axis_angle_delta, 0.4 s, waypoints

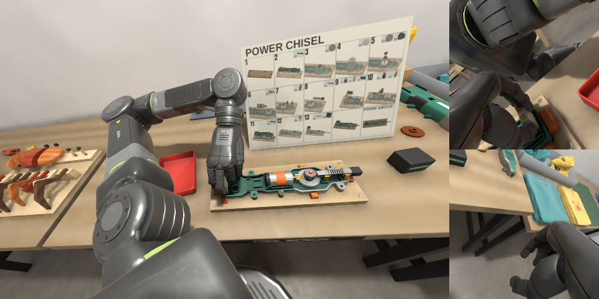R 432 -274 154, 2 -9 -100, 98 20 0, 18, tips 15 24 124, 15 70 125, 6 43 74, -10 41 66, -22 39 59. L 215 271 56, -19 -13 -97, 71 67 -23, 19, tips 15 -28 124, 23 -60 125, 6 -65 125, -10 -43 56, -22 -42 51. Base. Head 54 39. Camera 142 70 378, 32 63 -71, 80 -58 -16

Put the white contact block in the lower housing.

right position: 0.0 0.0 0.0; gripper: 1.7; thumb: -0.1 0.0 0.0; index: 0.0 0.0 0.0; middle: 0.0 0.1 0.0; ring: 0.0 0.0 -0.1; little: 0.0 0.0 -0.1
left position: 0.0 0.0 -0.5; rotation: -0.42 0.74 -0.53 0.1; gripper: 0.4; thumb: -0.2 -1.4 -0.4; index: 0.0 0.2 0.0; middle: 0.0 1.3 -0.5; ring: 0.0 0.0 0.0; little: 0.0 0.0 0.0
base: 0.0 0.0 0.0
